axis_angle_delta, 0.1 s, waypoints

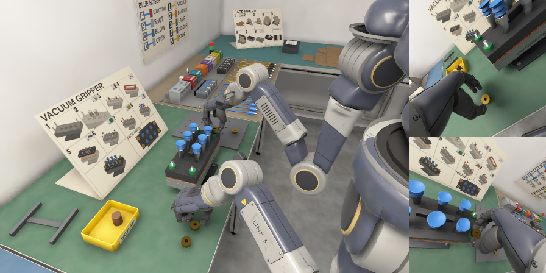R 449 -278 936, 0 0 -100, 95 -31 0, 18, tips 14 30 124, 24 63 125, 6 64 126, -10 40 62, -21 39 56. L 390 15 845, 0 0 -100, -100 0 0, 37, tips 15 -21 125, 24 -73 126, 6 -73 126, -10 -40 66, -22 -39 59. Base. Camera 194 401 1411, 32 -75 -57, -92 -40 0

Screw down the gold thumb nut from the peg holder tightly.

right position: 0.1 0.0 0.0; rotation: 0.00 0.00 -1.00 25.8; gripper: 0.3; thumb: 0.3 2.0 -0.6; index: -0.2 -1.1 -0.3; middle: 0.0 -1.0 -0.4; ring: 0.0 0.0 -0.3; little: 0.0 0.0 -0.1
left position: 0.1 -0.1 0.0; gripper: 3.7; thumb: 0.0 0.0 0.0; index: 0.0 0.0 0.0; middle: 0.0 0.0 0.0; ring: 0.0 0.0 -0.1; little: 0.0 0.0 0.0
base: 0.0 0.0 0.0
